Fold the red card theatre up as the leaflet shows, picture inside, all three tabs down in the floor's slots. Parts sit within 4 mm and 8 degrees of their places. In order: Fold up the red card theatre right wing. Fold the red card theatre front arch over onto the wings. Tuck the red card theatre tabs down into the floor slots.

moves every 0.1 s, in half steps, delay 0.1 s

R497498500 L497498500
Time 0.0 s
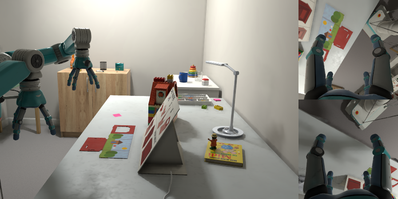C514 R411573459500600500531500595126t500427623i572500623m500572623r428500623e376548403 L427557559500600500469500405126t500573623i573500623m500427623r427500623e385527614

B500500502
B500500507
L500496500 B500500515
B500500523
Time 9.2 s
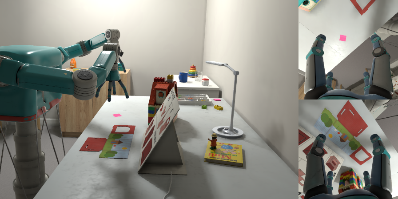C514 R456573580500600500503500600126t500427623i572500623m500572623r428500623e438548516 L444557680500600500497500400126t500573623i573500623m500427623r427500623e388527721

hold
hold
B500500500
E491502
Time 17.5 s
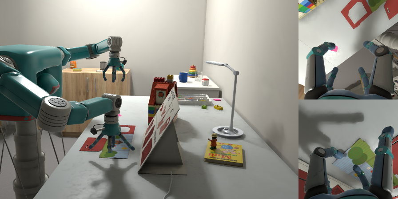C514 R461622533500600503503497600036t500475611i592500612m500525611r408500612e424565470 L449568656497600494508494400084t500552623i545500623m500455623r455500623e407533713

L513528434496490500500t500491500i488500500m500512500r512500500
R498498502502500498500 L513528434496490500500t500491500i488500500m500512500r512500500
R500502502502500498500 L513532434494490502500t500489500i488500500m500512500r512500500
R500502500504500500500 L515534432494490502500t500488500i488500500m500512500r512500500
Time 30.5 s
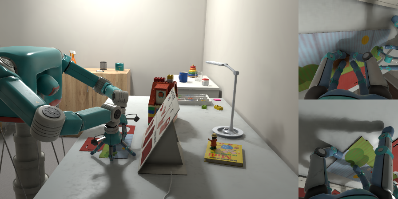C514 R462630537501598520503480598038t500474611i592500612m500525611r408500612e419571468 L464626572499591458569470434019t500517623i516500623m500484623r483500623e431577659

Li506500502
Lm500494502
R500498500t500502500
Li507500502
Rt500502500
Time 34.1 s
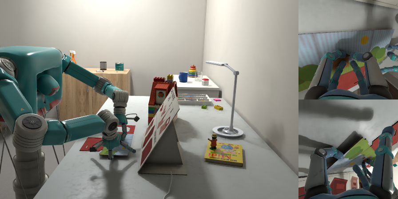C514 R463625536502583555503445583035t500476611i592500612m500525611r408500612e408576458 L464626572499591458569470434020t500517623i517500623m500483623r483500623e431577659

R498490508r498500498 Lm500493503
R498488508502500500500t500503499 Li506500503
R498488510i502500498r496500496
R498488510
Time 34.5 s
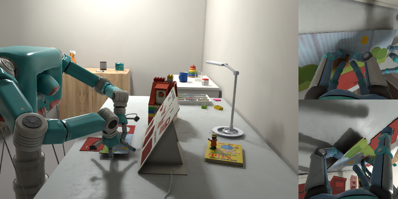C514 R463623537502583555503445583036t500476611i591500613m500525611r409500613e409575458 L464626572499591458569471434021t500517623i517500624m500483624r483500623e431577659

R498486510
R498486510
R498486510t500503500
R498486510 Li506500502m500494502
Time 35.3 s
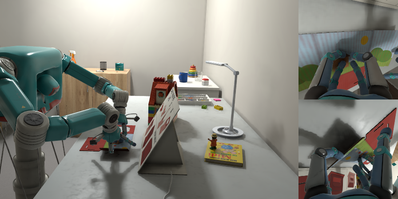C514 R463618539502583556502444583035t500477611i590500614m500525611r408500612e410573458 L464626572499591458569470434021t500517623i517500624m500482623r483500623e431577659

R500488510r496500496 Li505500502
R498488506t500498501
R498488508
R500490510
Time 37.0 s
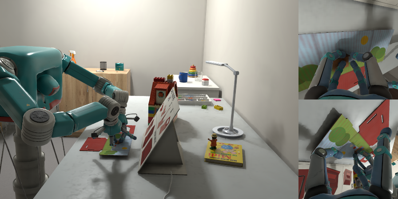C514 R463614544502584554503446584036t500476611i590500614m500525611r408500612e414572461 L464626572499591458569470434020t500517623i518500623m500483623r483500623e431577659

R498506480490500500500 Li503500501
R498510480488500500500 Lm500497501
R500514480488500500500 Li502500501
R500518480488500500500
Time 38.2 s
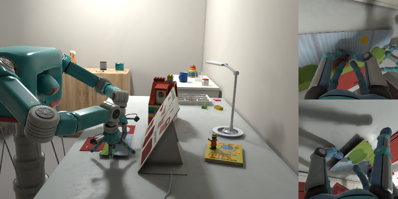C514 R462627535501596527503473596036t500476611i590500614m500525611r410500614e417570464 L464626572499591458569470434021t500517623i517500623m500483623r483500623e431577659

R500512502488500500500 Li502500501
R500510502492500500500
R500506504 Lm500498501
R500502506
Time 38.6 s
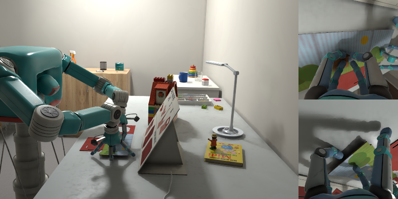C514 R463630535501598521503479598036t500476611i590500614m500525611r410500614e419571467 L464626572499591458569470434020t500517623i516500623m500483623r483500623e431577659

R500500504 Li503500501
R500498502
hold
Li503500501
hold
L498506500
R498498502
R498498504
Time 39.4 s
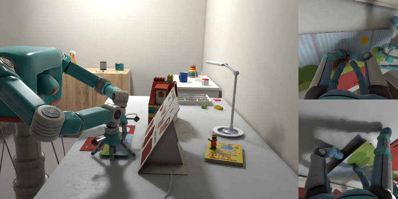C514 R463630536501598521503479598036t500476611i590500614m500525611r410500614e419571467 L464626572499591458569470434020t500517623i516500623m500484623r483500623e431577659

R500496506502500500500
R500492506504500500500
R500488504504500500500 Li504500501
R500486502504500500500 Lm500497502
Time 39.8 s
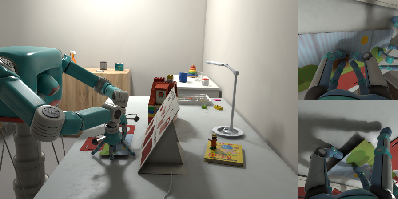C514 R463629537501597523503477597036t500475611i590500614m500525611r410500614e419571467 L464626572499591458569470434020t500517623i516500623m500484623r483500623e431577659

R500484504506500500500
R498482506510500500500 L498506500
R498480508510500500500 Lm500496502
R500478508510500500500
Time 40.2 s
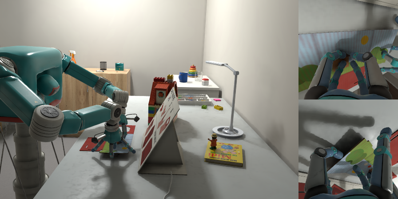C514 R463626538501596527503473596037t500475611i590500614m500525611r410500614e418571466 L464627572499591458569470434019t500517623i517500623m500484623r483500623e431577659

R500478510512498500500
R498476510512498500500t500501499
R498476512514500500500 Li504500502m500495502
R500476516514500500500
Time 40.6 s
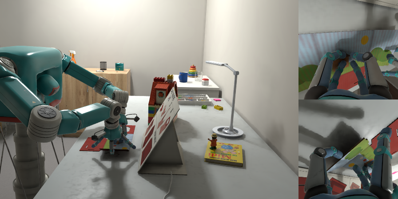C514 R463621540501593536502464593037t500474612i590500614m500525611r410500614e417570464 L464627572499591458569470434019t500517623i517500623m500484623r483500623e431577659

R500476516514500500500t500502499
R500478516514500500500
R500480516514500500500
R498482516514500500500t500502499
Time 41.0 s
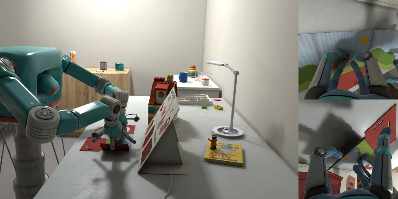C514 R463617543501589545502455589037t500474611i590500614m500525611r410500614e416571464 L464627572499591458569470434019t500517623i517500623m500484623r483500623e431577659

R498484518514500500500 Lm500494502
R498484520514500500500t500502500
R498486520512500500500t500502500
R498488518512500500500t500502500 Li504500503
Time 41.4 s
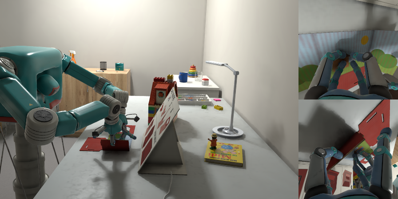C514 R463613548502583555502445583036t500475611i590500614m500525611r410500614e415573464 L464627572499591458569470434019t500517623i517500623m500484623r483500623e431577659

R498492518512500500500
R500492516510500500500
R500494516508500500500
R502494514506500500500
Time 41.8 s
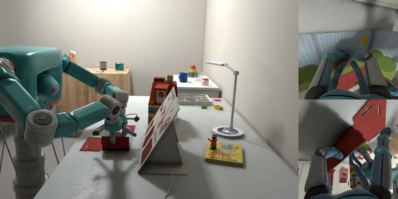C514 R463612552502579561502439579035t500476611i590500614m500525611r410500614e415575465 L464626572499591458569470434020t500517623i516500623m500483623r483500623e431577659

R502494512506500500500 Li505500502
R502494508t500499500 Li506500502
R500496506 Lm500494503
R498496506
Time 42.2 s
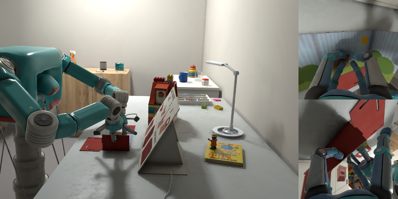C514 R463611554502577564502436577036t500476611i590500614m500525611r410500614e415575466 L464627572499591458569470434020t500517623i516500623m500483623r483500623e431577659

hold
R498498502502500500500t500501500
Li506500502
hold
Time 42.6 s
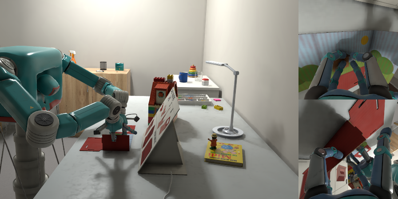C514 R463611555502576565502435576036t500475611i590500614m500525611r410500614e415576466 L464626572499591458569470434020t500517623i516500623m500484623r483500623e431577659

Li507500502
Lm500493503
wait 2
R500498498
R500498494
R500498492 L498508498i507500503
R498500492
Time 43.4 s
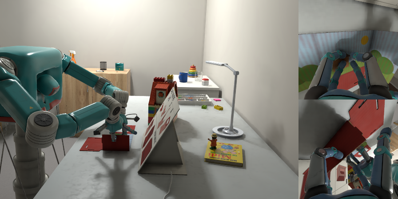C514 R463611554502576565502435576036t500475611i590500614m500525611r410500614e415576465 L464627572499591458569470434020t500517623i517500623m500484623r483500623e431577659

R498502492 L498506498
R500502490
R500502490
R500500490
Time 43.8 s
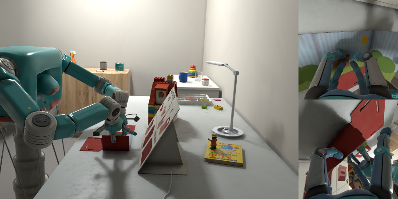C514 R463611552502576565502435576036t500476611i590500614m500525611r410500614e413576464 L464626572499591458569470434020t500517623i517500623m500484623r483500623e431577659

R500500494 Lm500492503
R500498496
hold
hold
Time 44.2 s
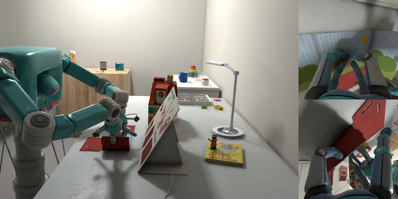C514 R463612550502576565502435576036t500476611i590500614m500525611r410500614e413576463 L464626572499591458569470434020t500517623i517500623m500484623r483500623e431577659

hold
R498496504504500500500t500500501
R498494506508500500500
R498492510514500500500
R500492512520500500500t500500499
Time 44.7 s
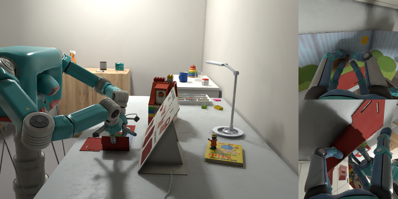C514 R463611551502574568502432574036t500475612i590500614m500525611r410500614e412577463 L464626572499591458569470434020t500517623i517500623m500483623r483500623e431577659

R500492512524500500500 Li508500503
R502490514524500500500
R500492516522500500500t500501499
R500494518522500500500
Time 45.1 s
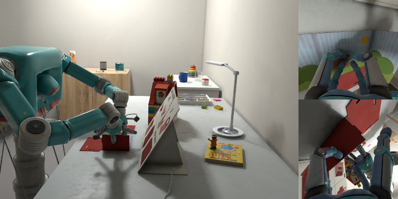C514 R463609555502561579501421561037t500474611i590500614m500525611r410500614e408582464 L464626572499591458569470434020t500517623i517500623m500483623r483500623e431577659

R498496516522500500500
R500498516520500500500t500501500
R500498516516500500500
R500500514514500500500t500501500
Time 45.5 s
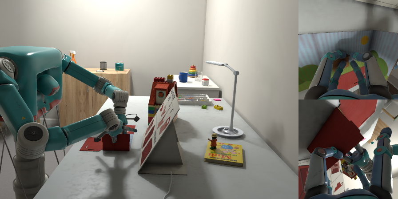C514 R463609558502548588501412548036t500475611i590500614m500525611r410500614e406587467 L464626572499591458569470434020t500517623i517500623m500483623r483500623e431577659

R500500512510502500500 Lm500491503
R498502512506502500500
R498502510504500500500
R498500506t500500501
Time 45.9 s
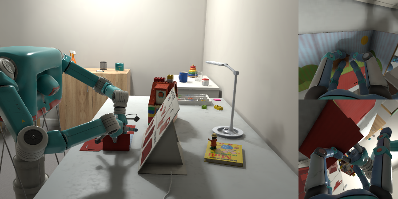C514 R463609561503542591501409542036t500476610i590500614m500525611r410500614e405590469 L464626572499591458569470434020t500517623i517500623m500483623r483500623e431577659

hold
hold
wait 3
R500498498
R500496494
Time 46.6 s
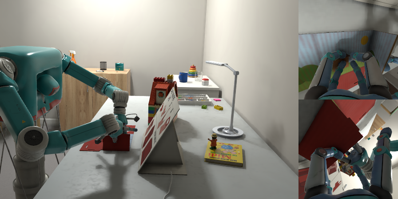C514 R463609561503542591501409542035t500476611i590500614m500525611r410500614e405590469 L464626572499591458569470434020t500517623i517500623m500483623r483500623e431577659

R500496488t500499501
R500496484
R500494482
R498494480t500499500
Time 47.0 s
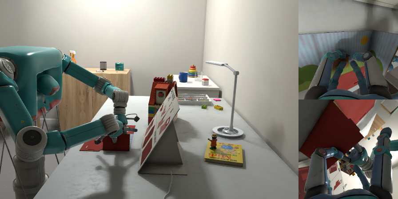C514 R463609559503542591501409542036t500476612i590500614m500525611r410500614e404589467 L464626572499591458569470434020t500517623i517500623m500483623r483500623e431577659

R500496480t500499500
R500498480
R500500480
R498500480
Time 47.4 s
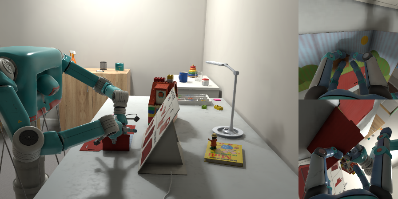C514 R463608554503542591501409542036t500475611i590500614m500525611r410500614e402589464 L464626572499591458569470434020t500517623i517500623m500483623r483500623e431577659

R500500482
R500502484 Li509500503
R500504488
R500502490
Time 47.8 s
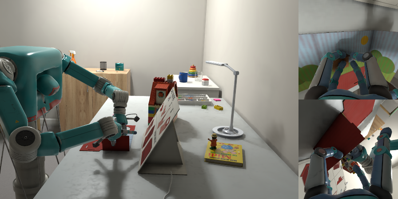C514 R463609550503542591501409542037t500475611i590500614m500525611r410500614e401588463 L464626572499591458569470434020t500517623i517500623m500483623r483500623e431577659

R500500492
hold
hold
hold
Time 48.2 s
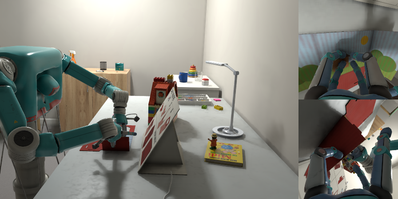C514 R463609549503542591501409542037t500475611i590500614m500525611r410500614e400588463 L464626572499591458569470434020t500517623i517500623m500483623r483500623e431577659

R500500496498500500500
R500502494496500500500
R500504490492500500500
R498504488492500500500
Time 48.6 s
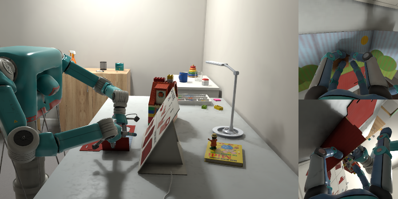C514 R463610548503545589501411545037t500475611i590500614m500525611r410500614e400587462 L464626572499591458569470434020t500517623i517500623m500483623r483500623e431577659

R498506488492500500500
R498508488490500500500
R500508490490500500500
R500508492492498500500
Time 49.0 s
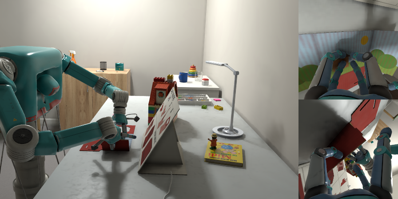C514 R463612545503551586502414551037t500475611i590500614m500525611r410500614e401585460 L464626572499591458569470434020t500517623i517500623m500483623r483500623e431577659

R500506492494500500500
R500502494
R498500498500500500500
hold
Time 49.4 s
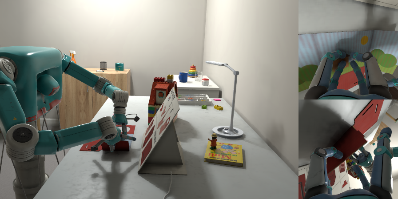C514 R463614544503553585502415553037t500475611i590500614m500525611r410500614e401585459 L464626572499591458569470434020t500517623i517500623m500483623r483500623e431577659

hold
R500492504502500500500
R500488508504500500500
R500484514508500500500 Lm500492504
R500482520508500500500
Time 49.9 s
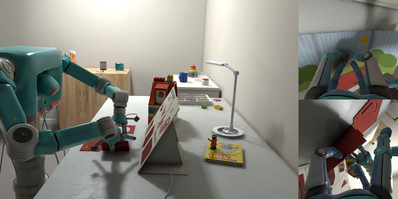C514 R463612545502551586502414551037t500475612i590500614m500525611r410500614e401585460 L464626572499591458569470434020t500517623i517500623m500483623r483500623e431577659

R500484526508500500500t500501500
R501484530510500500500t500501499 Li508500503
R501488532510500500500
R501492532510500500500
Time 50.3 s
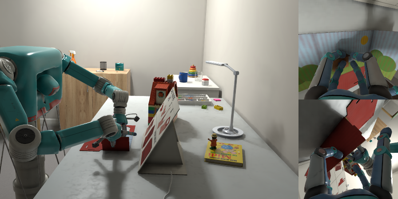C514 R463609551502545589501411545036t500475611i590500614m500525611r410500614e402587463 L464626572499591458569470434020t500517623i517500623m500483624r483500623e431577659

R501496534508500500500 Lm500491503
R499498536
R499500534504500500500 L498506500i507500503
R499504532506500500500
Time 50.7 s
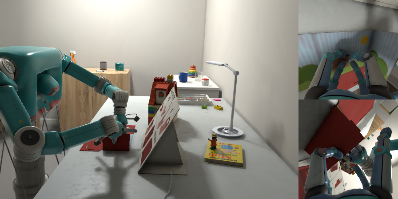C514 R463609559502541591501409541036t500475611i590500614m500525611r410500614e404590468 L464626572499591458569470434020t500517623i517500623m500483624r483500623e431577659

R498508526 Lm500492502
R498510522504500500500t500500501 Li507500502
R500508516t500500501
R500504512 Lm500492502
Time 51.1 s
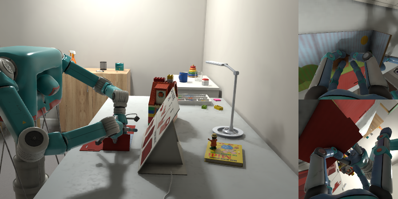C514 R463611564502537593501407537036t500475611i590500614m500525611r410500614e404592471 L464626572499591458569470434020t500517623i517500623m500483623r483500623e431577659

R500502508 Li506500502
hold
R500500502 L496508500
hold
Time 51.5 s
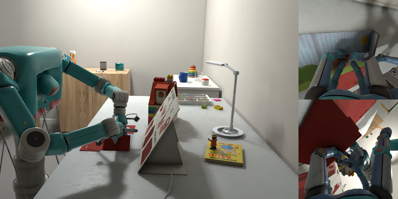C514 R463611565502537593501407537036t500476611i590500614m500525611r410500614e405592472 L464626572499591458569470434021t500517623i517500623m500483623r483500623e431577659

Lm500493503
R498498502
Li505500503
Rt500499500
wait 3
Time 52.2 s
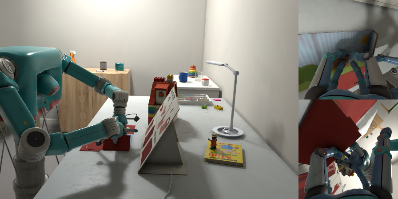C514 R463611566502537593501407537036t500475611i590500614m500525611r410500614e405592472 L464626572499591458569470434020t500517623i517500624m500483624r483500623e431577659

R500498500 L498506500
Lm500494503
Li505500502
hold
Rt500499501 Lm500494502
hold
Li504500502
hold
hold
hold
Li504500501
Rt500499500 Lm500495502
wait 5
Li503500501
hold
hold
Lm500495501
Rt500500499
hold
L498506500
Rt500500501 Li502500502m500496502
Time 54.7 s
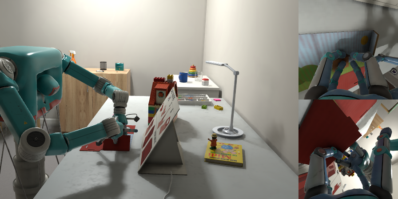C514 R463611565502537593501407537036t500475611i590500614m500525611r410500614e405592472 L464626572499591458569470434021t500517623i517500623m500483623r483500623e431577659

L496508500
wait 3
Li503500502
Lm500496503
hold
L498506500494500500500
L498506502488500500500
L498508502486500502500i504500501m500496502
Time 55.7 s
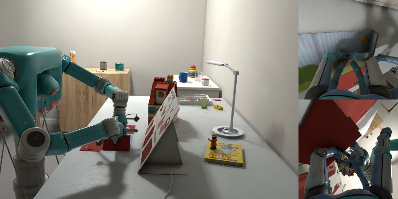C514 R463611565502537593501407537036t500475611i590500614m500525611r410500614e405592472 L464626572499590456569468435020t500517623i516500624m500483623r483500623e430578661

L498508502486500502500
L498506502486500500500
L498506502486500500500
L498506502486500500500
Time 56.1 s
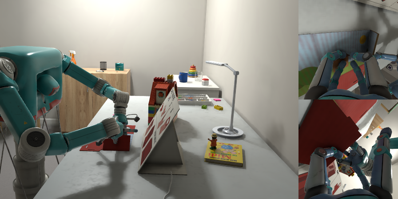C514 R463611566502537593501407537036t500475611i590500614m500525611r410500614e405592472 L464626573498585447569462438020t500517623i516500623m500484623r483500623e428581664

L498506502486500500500
L498506502486500500500
L498506502486500500500
Lm500495502
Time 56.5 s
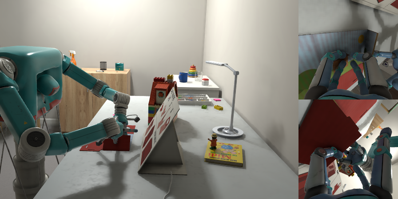C514 R463611566502537593501407537036t500475611i590500614m500525611r410500614e405592472 L464626573498579438569456442019t500517623i516500623m500484623r483500623e425583667

Li504500502
hold
hold
R500500502 Li505500502
R500502506 Lm500494502
